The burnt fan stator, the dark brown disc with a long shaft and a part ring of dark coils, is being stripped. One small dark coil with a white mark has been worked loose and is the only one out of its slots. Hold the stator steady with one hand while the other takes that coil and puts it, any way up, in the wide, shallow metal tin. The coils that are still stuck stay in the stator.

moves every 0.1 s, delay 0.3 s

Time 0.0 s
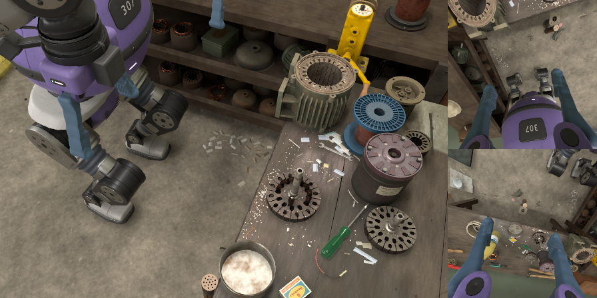C554 R460602337500600500538500593100e388582329 L502620425500600501462501408100e516588501

hold
R500502500 L500502500
R500508500e500508500 L500508500e500508500
R500515500e500516500 L500515500e500515500
R500521500e500521500 L500521500e500521500
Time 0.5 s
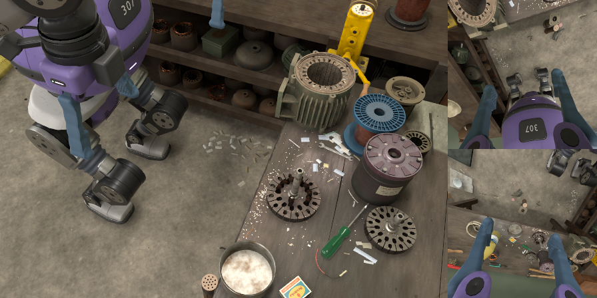C554 R460602337500600500538499593100e388582329 L502620425500600501462501408100e516588501

R500525500e499522500 L500525500e500523501
R500526500e499523500 L500526500e500525501
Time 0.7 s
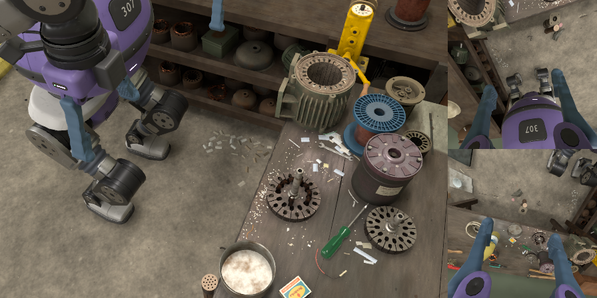C554 R460606337500600500538500593100e388586329 L502624426500600501462501408100e516591501

R500524500e499523500 L501524500e500524500
R500523500e500523500 L500523500e500523500
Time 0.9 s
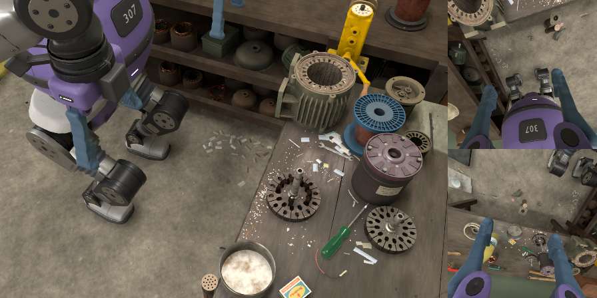C554 R460612337500600500538500593100e388591329 L502629426500600501462501408100e516596502

R500522500e500523500 L500522500e500522500
R500522500e500522500 L500522500e500522500
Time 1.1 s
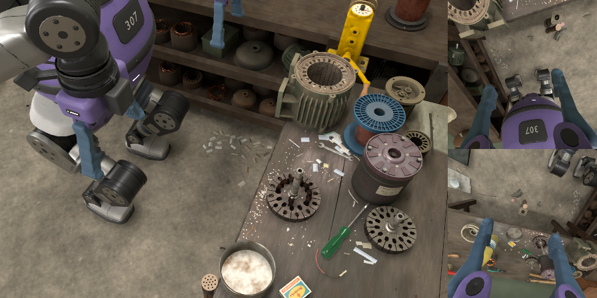C554 R460616337500600500538500593100e388593329 L502633426500600501462501408100e516599502

R500520500e500521500 L500520500e500521500
R500520500e500521500 L500520500e500521500
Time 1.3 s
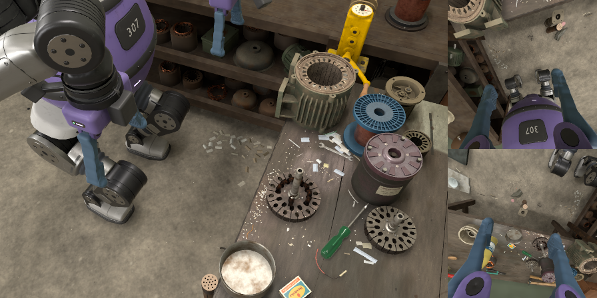C554 R460622337500600500538500593100e387601329 L502640426500600501462501408100e516607502

R500518500e501520500 L500518500e500519500
R500513500e502517500 L500513500e499515499
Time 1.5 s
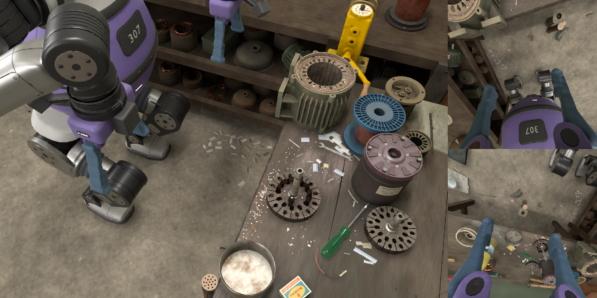C554 R460626337500600500538500593100e387603329 L502643426500600501462501408100e516609502

hold
R500501500
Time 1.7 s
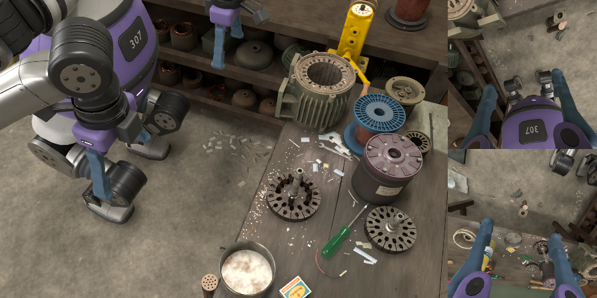C554 R460630337500600500538500593100e387608329 L502648426500600501462501408100e516614502

L500500500
hold
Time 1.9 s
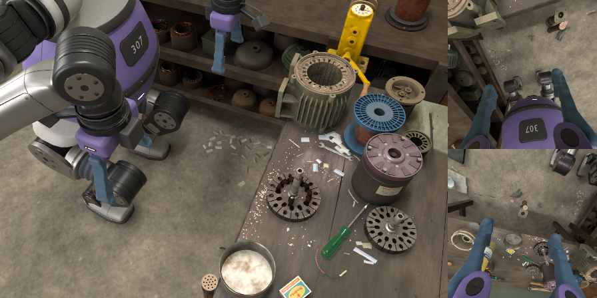C554 R460632337500600500538499593100e388612329 L502650426500600501462501408100e516617502

hold
R502501500500501500500 L501501499
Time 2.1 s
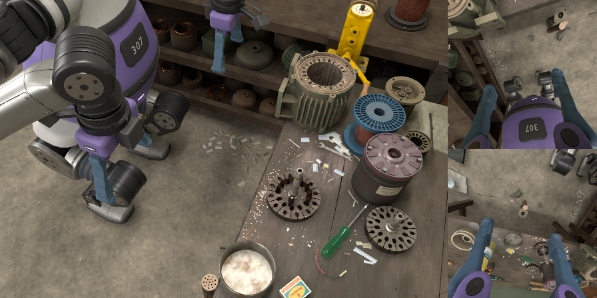C554 R460632337500600500538500593100e388612329 L502650426500600501462501408100e516617501

R505503501501502500497 L502503497499501499500e500495501
R510506501502504501500 L503505494498502497500e500491503
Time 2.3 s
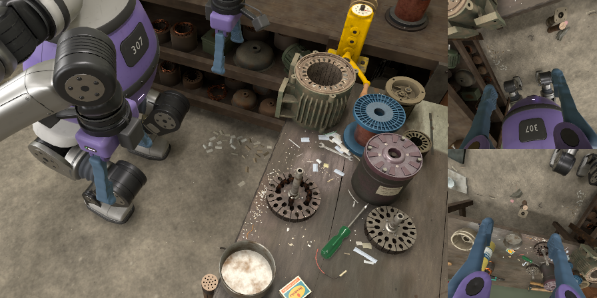C554 R460632337500600500538500593100e388612329 L502650425500600501462501408100e516617501

R514508502502506501494 L505506492497502496495e500494502
R520511502503508501500 L507509489496503496500e499498498
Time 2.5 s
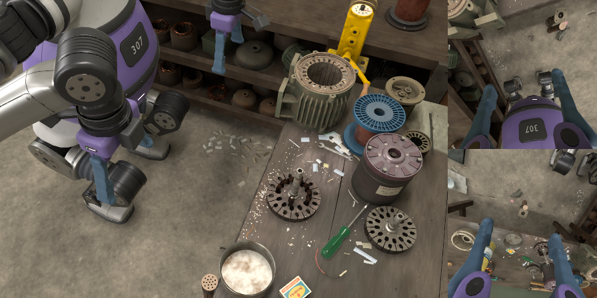C554 R460633337500600501539499592100e388612329 L502650425500600501462501408100e516618501

R524514502504510501495 L508511485495504495492e499502497
R528517503505512501500 L511512481494504493500
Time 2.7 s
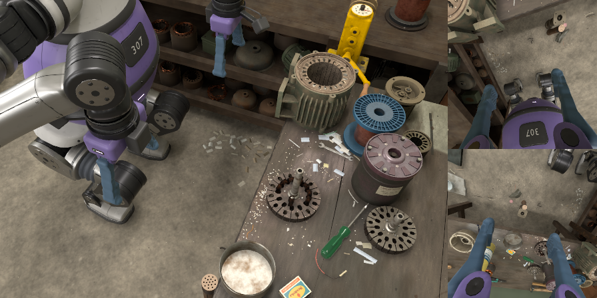C554 R464635337499600503543498590094e391612329 L503652423504600498460500408100e515615502

R532519504505514501494 L512514478493505492496
R535521504506516501500 L513516477492506491500
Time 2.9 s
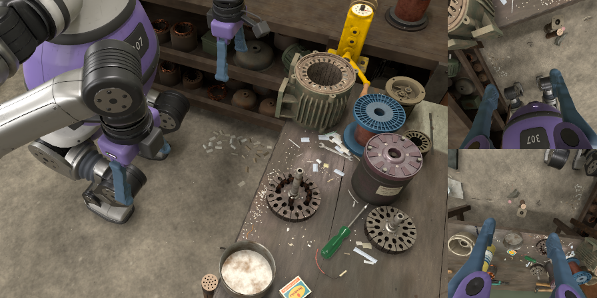C554 R469638337498600506550496587089e396612330 L505654420507600494457498410092e515615501

R537521504507517501495 L514515476491506491495
R536520505507517501500 L514514476491506490500
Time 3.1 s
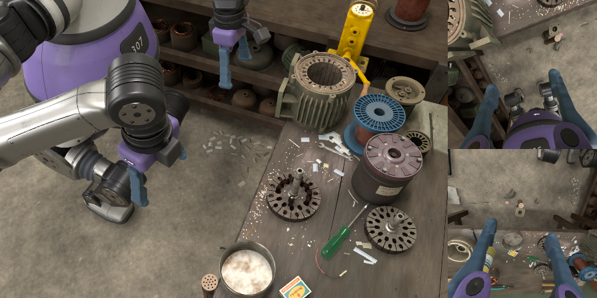C554 R476642338498599510559493581083e401613330 L508657415513599489454496412088e515617500

R535521504506516502494 L514513476491506490496
R532521503506517502500 L513512477491506490500
